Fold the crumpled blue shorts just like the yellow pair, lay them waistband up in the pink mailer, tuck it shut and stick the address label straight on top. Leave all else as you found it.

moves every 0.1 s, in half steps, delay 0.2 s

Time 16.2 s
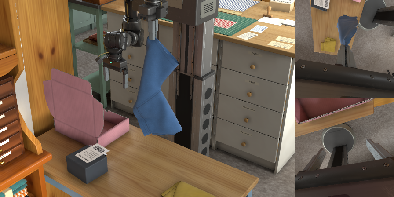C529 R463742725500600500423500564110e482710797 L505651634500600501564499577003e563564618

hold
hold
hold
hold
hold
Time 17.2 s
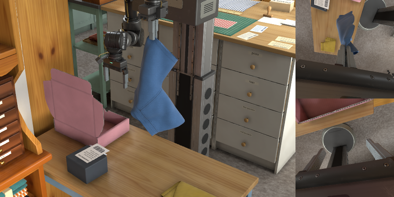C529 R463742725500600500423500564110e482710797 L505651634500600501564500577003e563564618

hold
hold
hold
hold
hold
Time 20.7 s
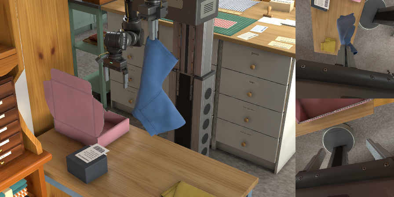C529 R463742725500600500423500564110e482710797 L505651634500600501564500577003e563564618

hold
hold
hold
hold
hold
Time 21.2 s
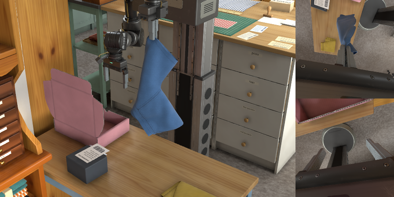C529 R463742725500600500423500564110e482710797 L505651634500600501564500577003e563564618

hold
hold
hold
hold
hold
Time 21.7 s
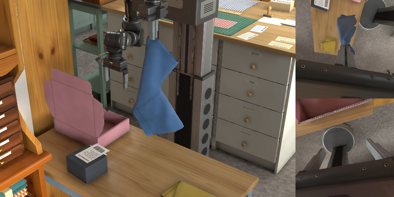C529 R463742725500600500423500564110e482710797 L505651634500600501564500577003e563564618

hold
hold
hold
hold
hold
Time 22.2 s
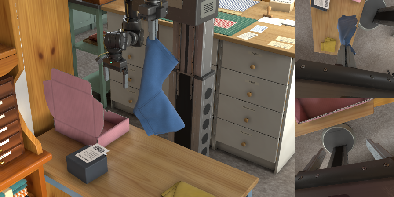C529 R463742725500600500423500564110e482710797 L505651634500600501564500577003e563564618

hold
hold
hold
hold
hold
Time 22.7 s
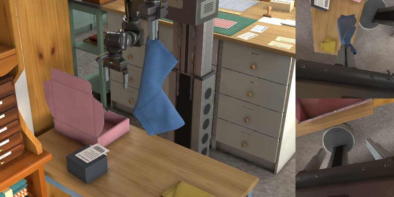C529 R463742725500600500423500564110e482710797 L505651634500600501564500577003e563564618

hold
hold
hold
hold
hold
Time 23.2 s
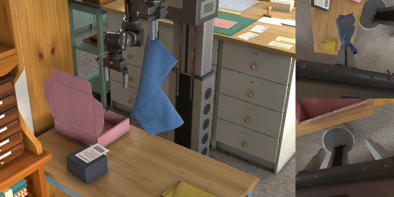C529 R463742725500600500423500564110e482710797 L505651634500600501564500577003e563564618

hold
hold
hold
hold
hold
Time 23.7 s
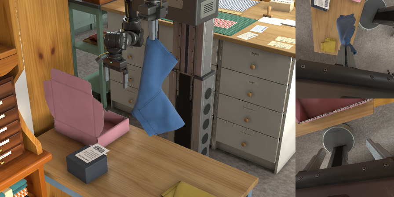C529 R463742725500600500423500564110e482710797 L505651634500600501564500577003e563564618

hold
hold
hold
hold
hold
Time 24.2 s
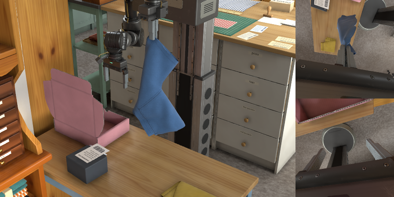C529 R463742725500600500423500564110e482710797 L505651634500600501564500577003e563564618

hold
hold
hold
hold
hold
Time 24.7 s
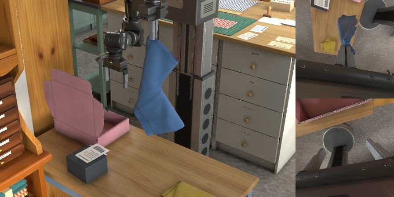C529 R463742725500600500423500564110e482710797 L505651634500600501564500577003e563564618

hold
hold
hold
hold
hold
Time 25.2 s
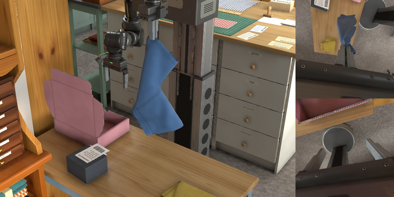C529 R463742725500600500423500564110e482710797 L505651634500600501564500577003e563564618

hold
R494500489495496503470
R487502476491492507500
R478504460484488512500
R471504449480484515500
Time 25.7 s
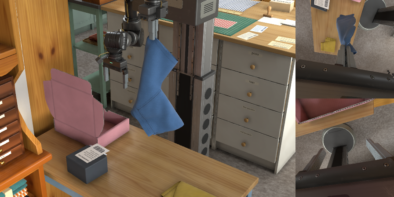C529 R463742724499600499423500563110e481710797 L505651634500600501564500577003e563564618

R470502443477480517500
R472500443476480514500
R476496444476480514500
R482494445476480513500
R486492445476478513500
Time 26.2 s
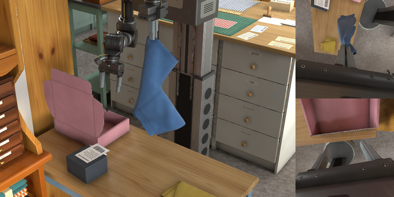C529 R456743711488597480414500551080e474710796 L505651634500600501564500577003e563564618

R488490446476478513500
R492490448476478513500
R495488451476478509500
R497488451478476509500
R502486450478474509500
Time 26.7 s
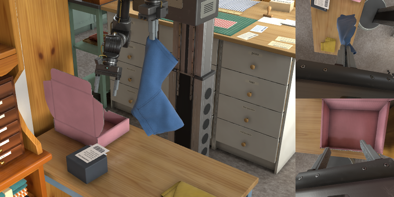C529 R452741696483589458406499534080e464709795 L505651634500600501564500577003e563564618

R503484454479474507500e537506483
R510486459477474505500e533506485
R512488463479474505500e503502490
R514486464479474505500
R517484468479474503500
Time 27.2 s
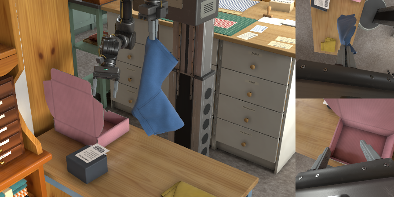C529 R452737685489579440401497514080e471711792 L505651634500600501564500577003e563564618

R522486475482472499500
R524486477482472499500
R523486479482472499500
R526486486482472497500
R528484492483470495500
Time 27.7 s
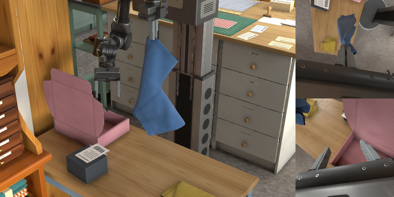C529 R457734676504566425401495490080e465710790 L505651634500600501564500577003e563564618

R531486497484470496500
R531484499484470496500
R532486505487470492500
R531486511487470490500
R528486516487470490500
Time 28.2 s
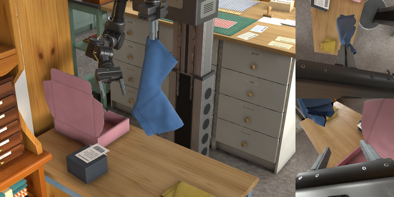C529 R465730674529553420407494463080e456709789 L505651634500600501564500577003e563564618

R527484520489470490500
R524482526490470488500
R522482528492470487500
R516486525494474487500
R511490518495482491500
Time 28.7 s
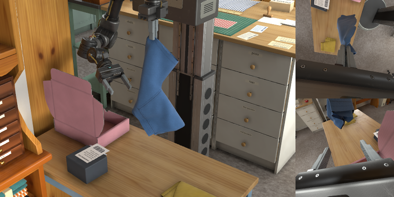C529 R473726678554541426420497440080e446706789 L505651634500600501564500577003e563564618

R506494511497490495500
hold
hold
hold
hold
